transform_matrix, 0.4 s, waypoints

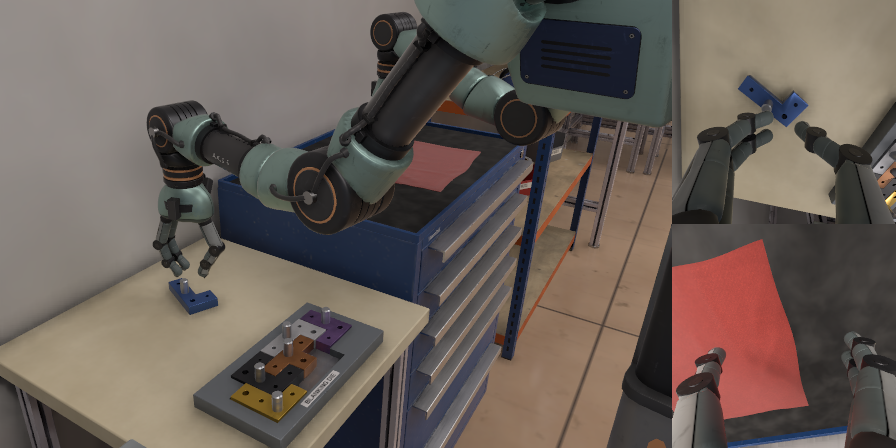R 545 -237 1033, 0 0 -100, 0 100 0, 126, tips 0 -75 146, 12 74 147, -12 74 147. L 568 251 936, 0 1 -100, -90 -43 0, 23, tips 0 20 145, 12 -20 146, -12 -20 146. Base. Camera -161 718 1416, 60 -68 -43, -74 -67 2
right matrix: -1.000 0.001 -0.002 0.545 0.001 1.000 -0.002 -0.237 0.002 -0.002 -1.000 1.033; gripper: 0.126; thumb: 0.000 -0.075 0.146; index: 0.012 0.074 0.147; middle: -0.012 0.074 0.147
left matrix: 0.427 -0.904 -0.004 0.568 -0.904 -0.427 0.013 0.251 -0.013 -0.001 -1.000 0.936; gripper: 0.023; thumb: 0.000 0.020 0.145; index: 0.012 -0.020 0.146; middle: -0.012 -0.020 0.146
base: 0.000 0.000 0.000

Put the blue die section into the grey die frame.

right matrix: -1.000 0.001 -0.002 0.545 0.001 1.000 -0.003 -0.237 0.002 -0.003 -1.000 1.033
left matrix: 0.438 -0.899 0.002 0.591 -0.899 -0.438 0.003 0.251 -0.002 -0.003 -1.000 0.931; middle: -0.012 -0.020 0.147
